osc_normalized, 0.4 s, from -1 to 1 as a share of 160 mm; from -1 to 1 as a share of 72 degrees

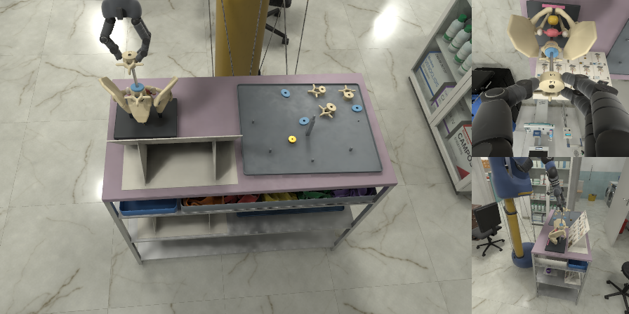R 174 -826 1264, 27 -20 -94, 62 79 1, 40, tips 0 -31 176, 15 30 178, -15 31 178. Base. Camera 1012 -1221 2159, -34 38 -86, 67 74 6

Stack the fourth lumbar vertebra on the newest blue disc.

[-0.001, 0.001, -0.077, 0.000, 0.000, 0.000, 0.68, 0.000, 0.000, 0.000, 0.000, 0.000, 0.000, 0.000, 0.000, 0.000, 0.000, 0.000, 0.000]
